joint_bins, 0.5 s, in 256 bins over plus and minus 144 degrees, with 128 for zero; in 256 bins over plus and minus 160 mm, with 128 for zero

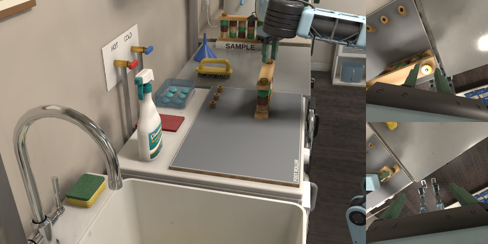R joints 132 20 -78 97 -69 106 -99, 428 -56 1173, 0 0 -100, 0 -100 0, 110. L joints 126 35 -99 103 100 -86 -129, 487 151 1009, 1 0 -100, -26 -97 0, 38. Torso joints 438. Base. Camera -92 1441 1509, 53 -69 -48, -80 -59 -3

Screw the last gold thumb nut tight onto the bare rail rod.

128 128 128 128 128 128 128 255 133 128 131 139 133 126 139 139 128 128 128 128
